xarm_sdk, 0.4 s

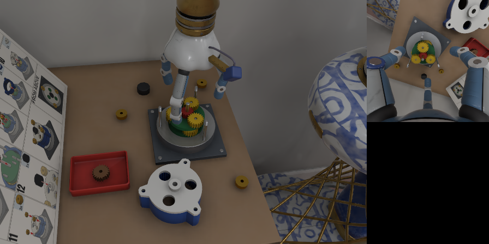R 469 -26 136, 1 -1 -100, 100 3 1, 99, tips 0 -58 146, 50 29 147, -50 29 147. Base. Camera 568 404 565, -14 -64 -75, -99 16 5
arm.set_servo_cartesian([469.0, -26.4, 136.4, 179.7, 0.3, 91.4])
arm.set_gripper_position(595)
arm.move_thumb(0.0, -58.2, 146.4)
arm.move_index(49.7, 28.8, 147.0)
arm.move_middle(-49.8, 28.7, 146.5)
base.move(0.0, 0.0, 0.0)

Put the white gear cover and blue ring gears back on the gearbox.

arm.set_servo_cartesian([493.1, 54.3, 147.6, 179.9, 0.3, 91.4])
arm.set_gripper_position(659)
arm.move_thumb(0.0, -63.2, 146.3)
arm.move_index(55.0, 31.6, 146.7)
arm.move_middle(-54.4, 31.4, 146.3)
base.move(0.1, -0.1, 0.0)
